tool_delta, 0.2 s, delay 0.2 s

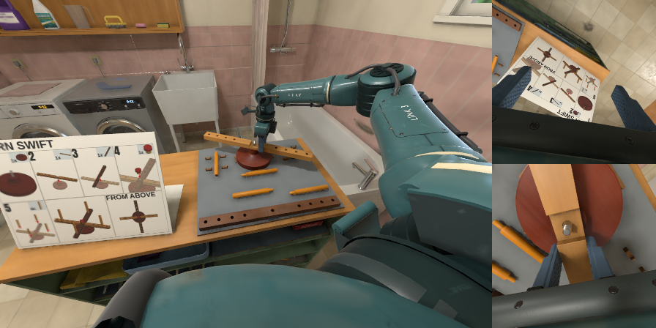R 67 412 544, -1 100 0, 31 0 95, 33. L -351 4 93, 0 100 0, -87 0 -49, 110. Base. Head -29 43. Camera 495, 0 69 73, 100 0 0

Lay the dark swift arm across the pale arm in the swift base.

R500500498500500500519 L500500500 B500500500
